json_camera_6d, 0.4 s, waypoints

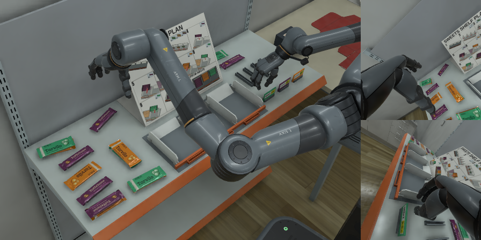R 329 -141 1683, -9 70 71, -94 17 -29, 21, tips 16 28 123, 25 66 125, 6 65 125, -13 40 67. L -183 -106 1186, -4 68 73, 66 57 -50, 96, tips 17 13 122, 29 -106 123, 6 -107 125, -18 -107 121. Base. Camera 1194, 3 -69 -73
{"right": {"position": [0.329, -0.141, 1.683], "rotation": [0.326, 0.691, -0.645, -0.941, 0.172, -0.291], "gripper": 0.021, "thumb": [0.016, 0.028, 0.123], "index": [0.025, 0.066, 0.125], "middle": [0.006, 0.065, 0.125], "ring": [-0.013, 0.040, 0.067]}, "left": {"position": [-0.183, -0.106, 1.186], "rotation": [0.753, -0.460, 0.470, 0.657, 0.569, -0.496], "gripper": 0.096, "thumb": [0.017, 0.013, 0.122], "index": [0.029, -0.106, 0.123], "middle": [0.006, -0.107, 0.125], "ring": [-0.018, -0.107, 0.121]}, "base": [0.000, 0.000, 0.000]}

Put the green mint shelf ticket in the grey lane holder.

{"right": {"position": [0.346, -0.141, 1.685], "rotation": [-0.225, 0.699, -0.679, -0.971, -0.220, 0.095], "gripper": 0.021, "thumb": [0.016, 0.028, 0.123], "index": [0.025, 0.066, 0.125], "middle": [0.006, 0.065, 0.125], "ring": [-0.013, 0.040, 0.066]}, "left": {"position": [-0.184, -0.105, 1.185], "rotation": [0.753, -0.460, 0.470, 0.657, 0.568, -0.496], "gripper": 0.096, "thumb": [0.017, 0.013, 0.122], "index": [0.029, -0.106, 0.123], "middle": [0.006, -0.107, 0.125], "ring": [-0.018, -0.107, 0.121]}, "base": [0.000, 0.000, 0.001]}
